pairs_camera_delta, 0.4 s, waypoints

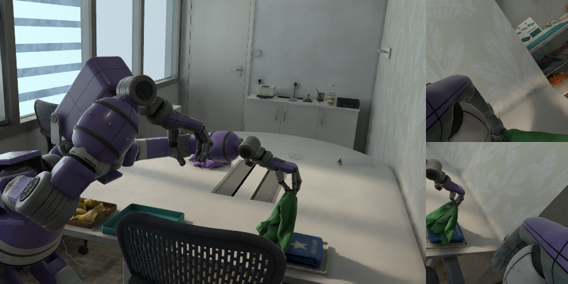R -56 39 1049, 13 93 35, 88 -27 40, 27, tips 15 26 124, 21 68 125, 4 67 125, -13 69 122. L 287 177 1532, 34 93 14, -90 28 33, 0, tips 16 -35 125, 20 -50 126, 8 -49 126, -13 -47 122. Base. Camera 782, 6 -96 -26

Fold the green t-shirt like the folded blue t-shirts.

R: position x=+0 y=+0 z=+0 grip=-1 thumb thumb_x=+0 thumb_y=+0 thumb_z=+0 index index_x=+0 index_y=+0 index_z=+0 middle middle_x=+0 middle_y=+0 middle_z=+0 | L: position x=-36 y=-45 z=-8 rotation rx=+0.3 ry=+0.3 rz=+2.0 thumb thumb_x=+3 thumb_y=-32 thumb_z=-14 index index_x=-1 index_y=+18 index_z=-8 middle middle_x=-3 middle_y=+9 middle_z=-5 ring ring_x=+0 ring_y=+0 ring_z=+0
